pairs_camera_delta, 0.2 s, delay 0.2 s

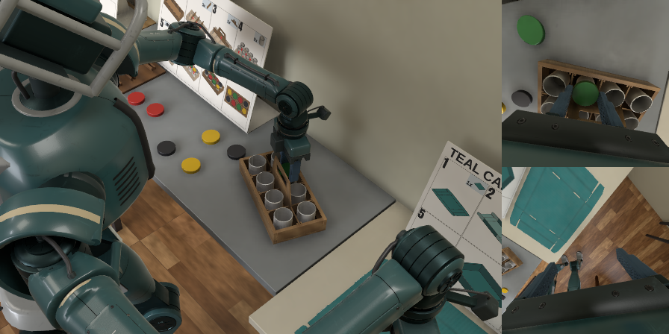R 195 247 843, -1 69 73, 8 73 -68, 110. L 90 3 1449, -1 69 73, 32 69 -65, 47. Base. Camera 1124, 1 -69 -73

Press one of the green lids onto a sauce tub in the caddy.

L: position x=-1 y=+2 z=+1 grip=-4 | base forward=+0 left=+0 turn_left=+0.0
